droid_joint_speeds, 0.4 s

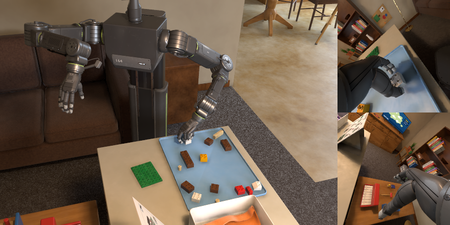R joints 106 28 -93 99 -110 81 -108, 566 -54 358, 0 0 -100, 100 0 0, 81, tips 13 -10 103, 18 89 104, 3 89 105, -11 90 102, -24 88 86. L joints -50 38 22 127 69 -54 -50, 251 313 23, 0 0 -100, -68 73 0, 45, tips 13 -11 105, 20 -68 106, 5 -69 105, -8 -34 56, -18 -33 50. Torso joints 771. Base. Camera 1500 554 1054, -80 -21 -57, -26 96 1

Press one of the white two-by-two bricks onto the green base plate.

[0.00, 0.00, 0.00, 0.00, 0.00, 0.00, 0.00, 0.00, 0.000, 0.000, 0.000, 0.000, 0.000, 0.000, 0.000, 0.000, 0.000, 0.000, 0.000, 0.000, 0.000, 0.000, 0.000, -0.03, -0.01, 0.03, 0.00, 0.02, 0.01, -0.02, 0.83, 0.002, -0.039, -0.007, 0.000, 0.024, -0.004, 0.000, 0.023, -0.004, 0.000, 0.000, -0.006, 0.000, 0.000, -0.003, 0.000, 0.000, 0.000, 0.000]
